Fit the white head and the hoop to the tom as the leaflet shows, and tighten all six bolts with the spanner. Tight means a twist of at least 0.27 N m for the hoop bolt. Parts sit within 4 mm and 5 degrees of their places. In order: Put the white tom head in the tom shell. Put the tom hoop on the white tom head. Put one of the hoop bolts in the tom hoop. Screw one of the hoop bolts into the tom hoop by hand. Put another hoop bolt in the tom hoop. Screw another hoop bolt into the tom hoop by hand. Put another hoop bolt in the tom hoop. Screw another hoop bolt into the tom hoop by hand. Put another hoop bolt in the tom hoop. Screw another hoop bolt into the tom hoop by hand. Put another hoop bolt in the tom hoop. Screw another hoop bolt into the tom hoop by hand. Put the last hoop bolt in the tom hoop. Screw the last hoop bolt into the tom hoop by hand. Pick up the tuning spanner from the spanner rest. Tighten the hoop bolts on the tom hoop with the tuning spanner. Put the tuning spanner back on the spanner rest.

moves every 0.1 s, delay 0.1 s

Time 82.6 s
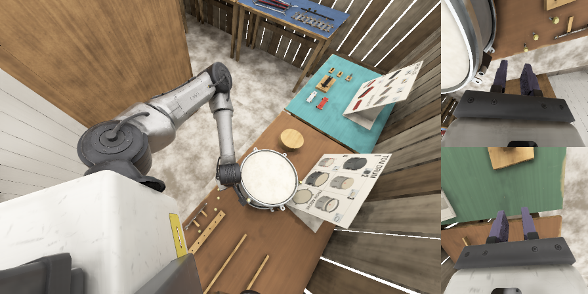C564 R436690182483593468427510567027e523658184 L505682287501600499404501471027e493597359 E570564

L481537500500530500500e481530496
L485530500500524500500e486522496
L490521500500517500500e488516497
L493514500500511500500e493510498
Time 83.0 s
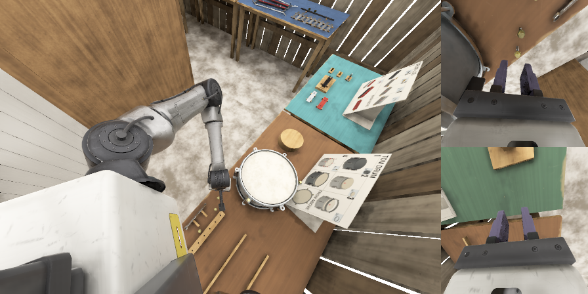C564 R436690182483593468427510567027e523658184 L497698287500600499401500513027e485611357 E570564

L497507500500506500500
hold
hold
hold
L500508501500504500500
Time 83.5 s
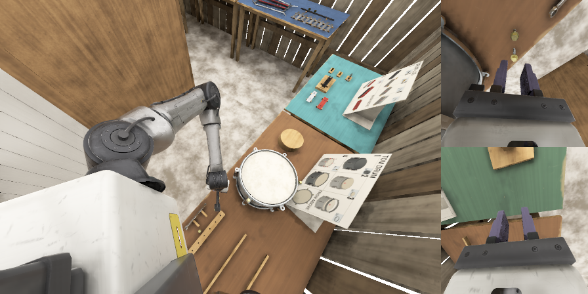C564 R436690182483593468427510567027e523658184 L496700287500600499402500520027e483613356 E570564

L501516501500509500500e497508497
L500517500500509500500e493512496
L500515500499506500500
L500513500
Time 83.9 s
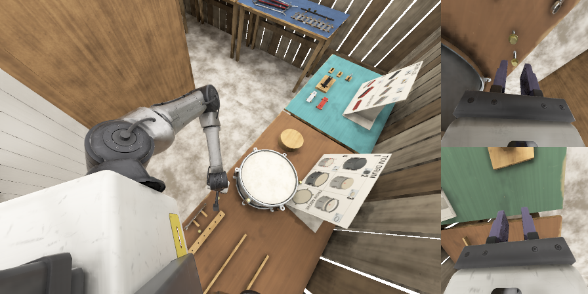C564 R436690182483593468427510567027e523658184 L496706287500600499404500529027e482616355 E570564

L500510500500501500500
L500506500
hold
hold
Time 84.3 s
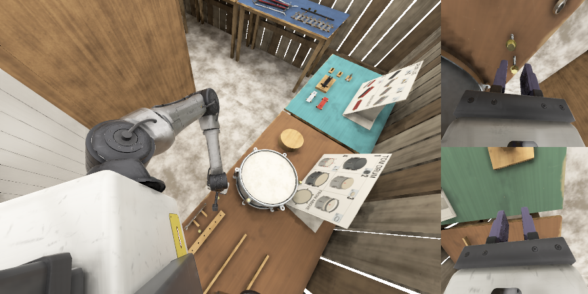C564 R436690182483593468427510567027e523658184 L496710287500600498405500532027e482618354 E570564

L500500500500500500473
hold
hold
hold
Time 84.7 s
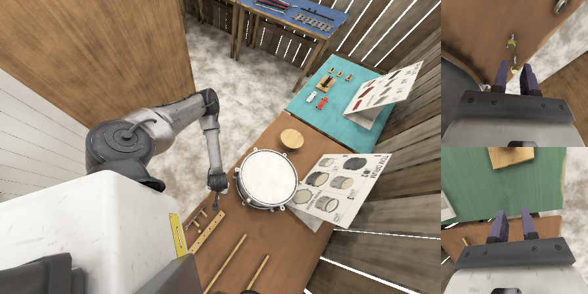C564 R436690182483593468427510567027e523658184 L496710287500600498405500532020e482618354 E570564

hold
hold
hold
hold
L500491500
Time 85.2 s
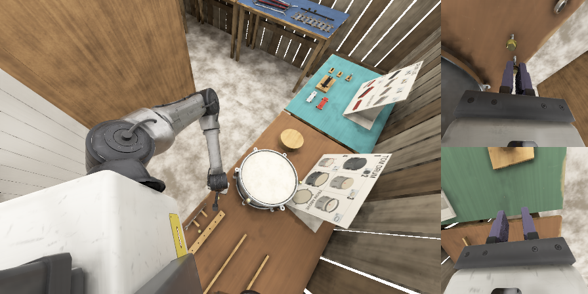C564 R436690182483593468427510567027e523658184 L496710287500600498405500532008e482618354 E570564

L500482500
L500477500
L501474500
L503468500499498503500
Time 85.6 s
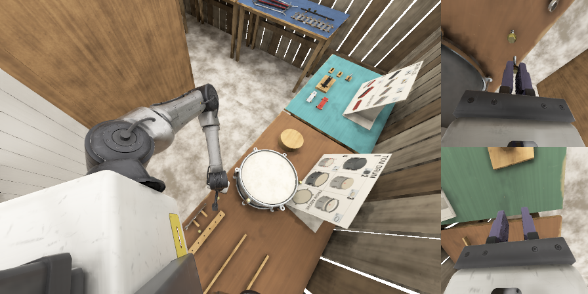C564 R436690182483593468427510567027e523658184 L496702287500600498405501532008e482615356 E570564

L508462501498496506500
L516458503496492513500e513468510
L523453505493487520500
L530450506492484523500
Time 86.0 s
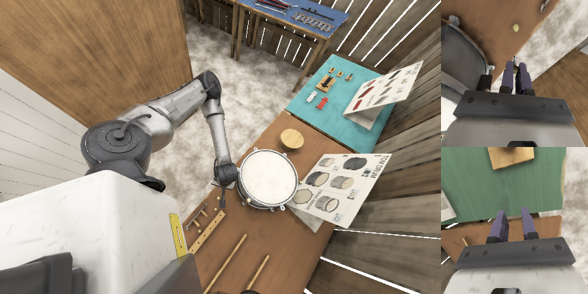C564 R436690182483593468427510567027e523658184 L501685288487599493403488523008e484606360 E570564

L533451506494483521500
L539453508497482516500
L544458512502480510500
L549465516509479503500e515477498
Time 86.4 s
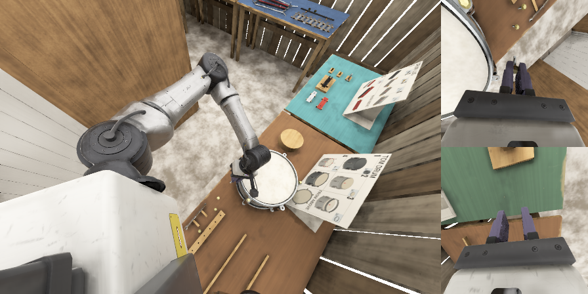C564 R436690182484593468427510567027e523658184 L516664292465591480407464500008e489592362 E570564

L552473519514479497500e519475495
L555482524516480492500
L557490528516480490500
L557498530513481490500
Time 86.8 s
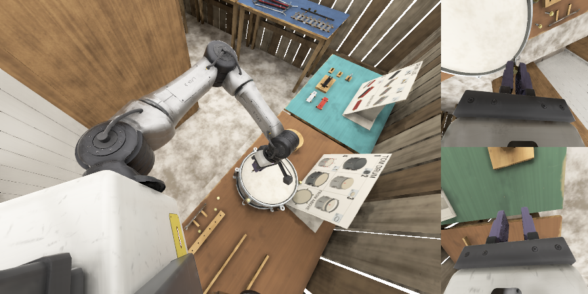C564 R436690182484593468427510567027e523658184 L539654301475596489411473464008e496582360 E570564

L556505531510482490500
L554511533507483490500
L552515532504485490500e514505490
L547517529503487491500
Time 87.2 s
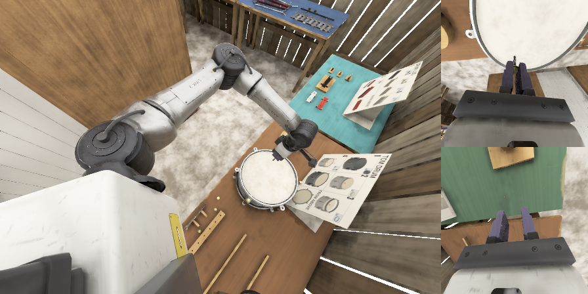C564 R436690182484593468427510567027e523658184 L563656314490599497421490439008e503582357 E570564

L541517526503489492500
L531517519502492494500
L521518513501494496500
L511518507
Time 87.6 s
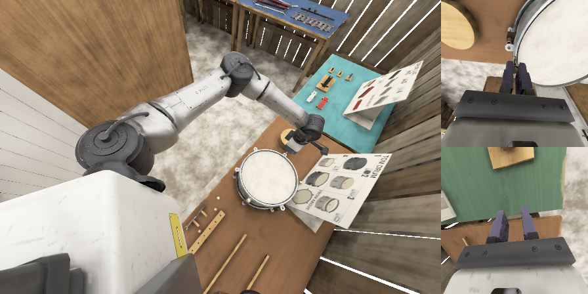C564 R436689182484593468427510567027e523658184 L579663324500600499431499428008e508585352 E570564

L503516503
L500510501
hold
hold
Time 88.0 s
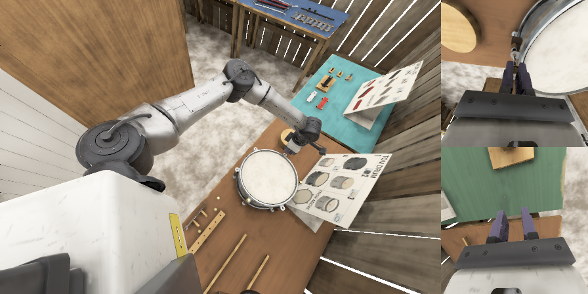C564 R436689182483593468427510567027e523658184 L580668325501600499432500426008e510589349 E570564

hold
L500501500501500500500
L501502500502500500500
L501503499502500500500
L501504499
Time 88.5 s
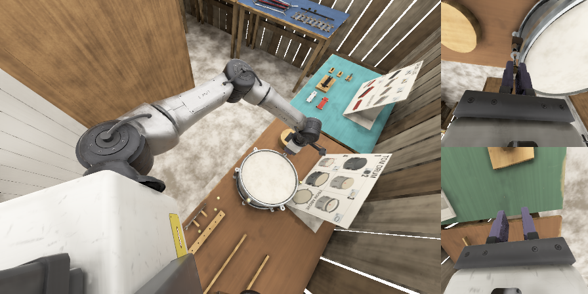C564 R436689182483593468427510567027e523658184 L581669325501600501432501427008e510589349 E570564

L500505500
L500505501
L500500500
hold
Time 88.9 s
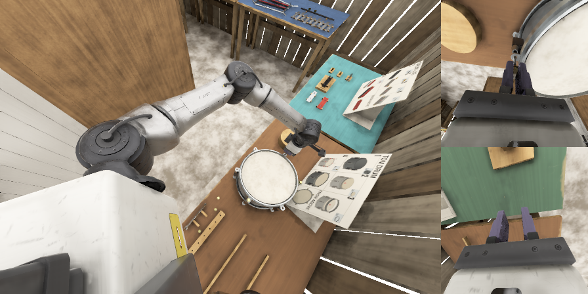C564 R436689182483593468427510567027e523658184 L581670325501600502432502427008e511590348 E570564

hold
hold
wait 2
L500497500499500500500
L500495500498500500500
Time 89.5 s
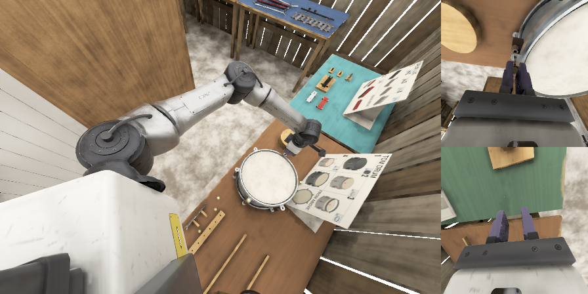C564 R436689182483593468427510567027e523658184 L581670325501600502432502427008e511590348 E570564

L500496500498500500500
hold
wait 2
L500501500
L499502501
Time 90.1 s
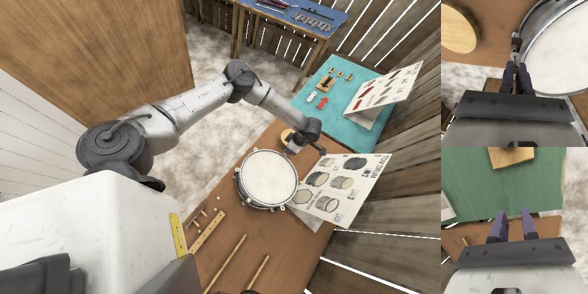C564 R436689182483593468427510567027e523658184 L581668325501600499432500426008e510589349 E570564

L499504501
L499504501
L500505500
L500505501
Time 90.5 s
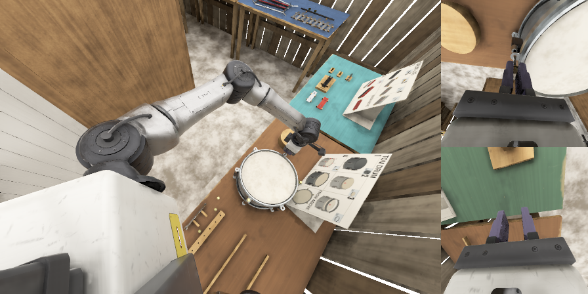C564 R436689182483593468427510567027e523658184 L580670325501600499432500427008e510590349 E570564

L500505501
L500505500
L500505500
L500505500
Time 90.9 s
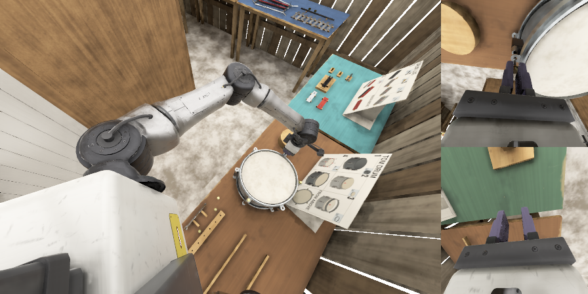C564 R436689182483593468427510567027e523658184 L580672326501600499432500426008e510591349 E570564

L500504500
L500505500
L500505500
L499505500
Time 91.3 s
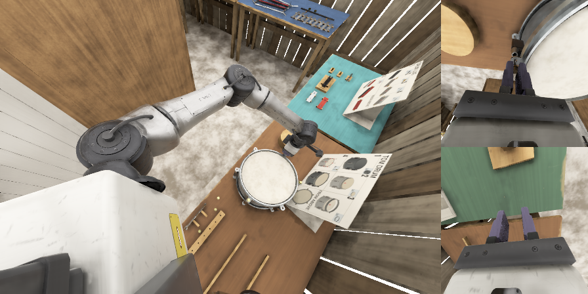C564 R436689182483593468427510567027e523658184 L580674326501600499432500426008e511592348 E570564

L499505500
L500505501500500500515
L500503500500500500509
hold
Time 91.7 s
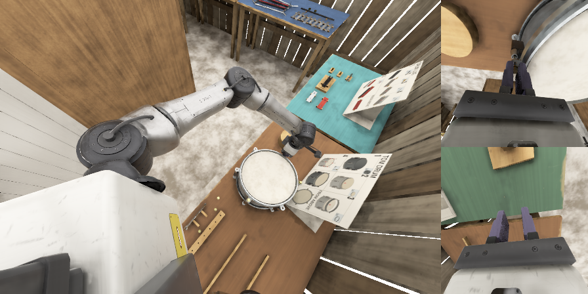C564 R436689182483593468427510567027e523658184 L580676326501600499432500427008e511594347 E570564

hold
hold
hold
hold
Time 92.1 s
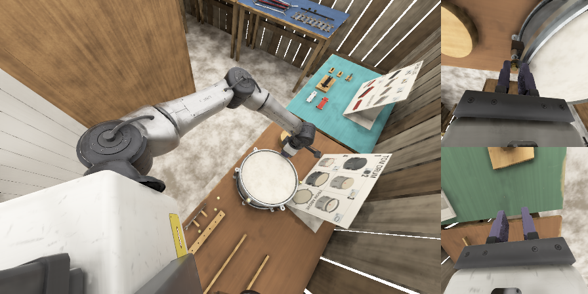C564 R436689182483593468427510567027e523658184 L580677326501600499432500426017e511594347 E570564

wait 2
L501499504500500500482
L502498508
L502499513
L502502517
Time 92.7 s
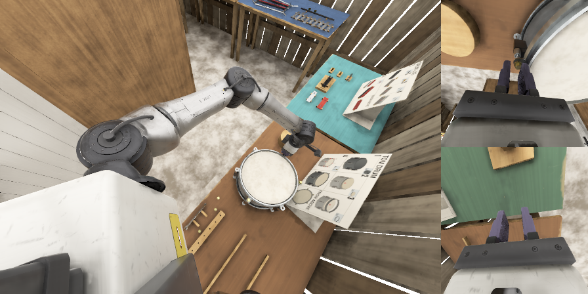C564 R436689182483593468427510567027e523658184 L581676328501600499432500427013e511594348 E570564

L501507512
L500510504
L498508497
L497504495
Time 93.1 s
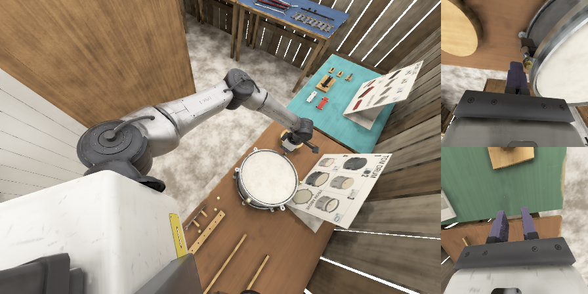C564 R436689182484593468427510567027e523658184 L581679332501600499432500426000e510595347 E570564

L504501491
L512501487
L516501482
L516500484
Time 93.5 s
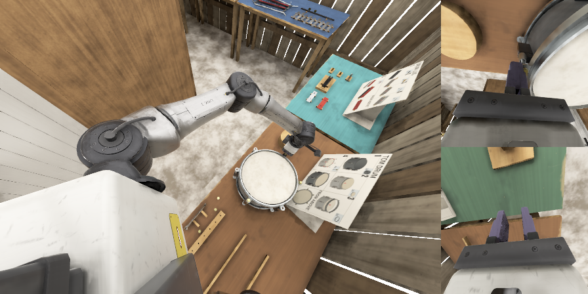C564 R438688182484593468427510567027e525657184 L585678328501600500432500426000e514595345 E570564

R500500499 L512500490
L505500500
L489500516
R500500501 L477499523
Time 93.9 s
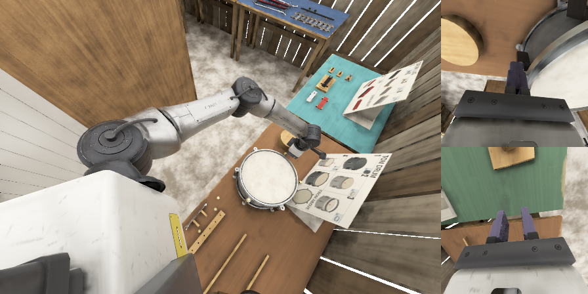C564 R436689182484593468427510567027e523658184 L587680326501600499432500427000e516597341 E570564

L480499515
L492500501
L504501491
L510501488
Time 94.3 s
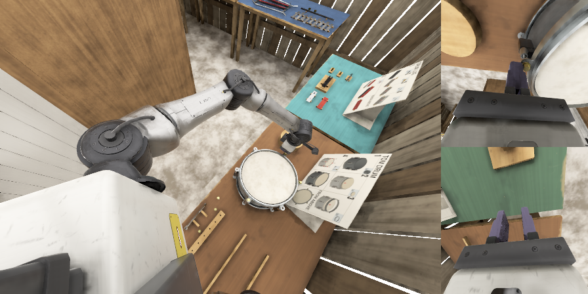C564 R436689182483593468427510567027e523658184 L581679331501600500432501426000e510596347 E570564

L509501489
hold
L500500497
hold
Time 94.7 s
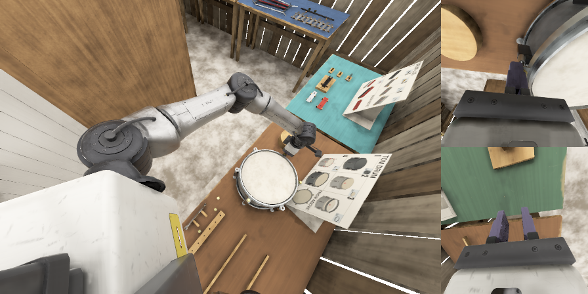C564 R436690182484593468427510567027e523658184 L584680328501600500432501426000e513597344 E570564

L501500497
L507500491
L513501486
L512501490
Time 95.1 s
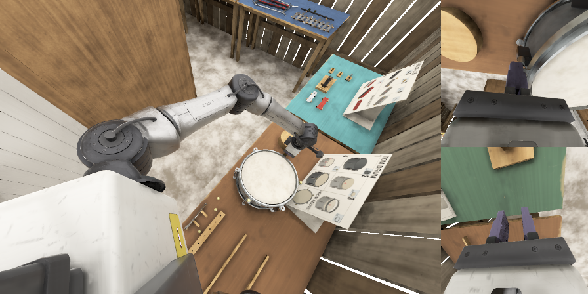C564 R438688182484593468427510567027e525656184 L587678327501600500432501426000e516595343 E570564

L505501500
L489500516
L477499524
L479500516
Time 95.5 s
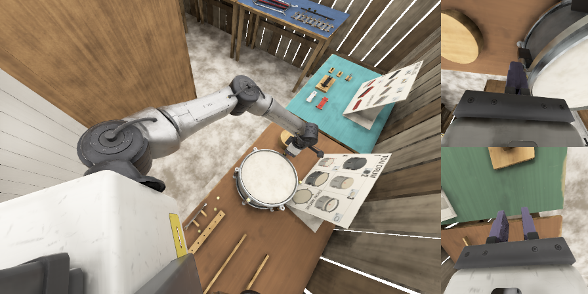C564 R436689182484593468427510567027e523658184 L584680329501600500432500426000e515597343 E570564

L491500501
L505500490
L512501486
L517501482
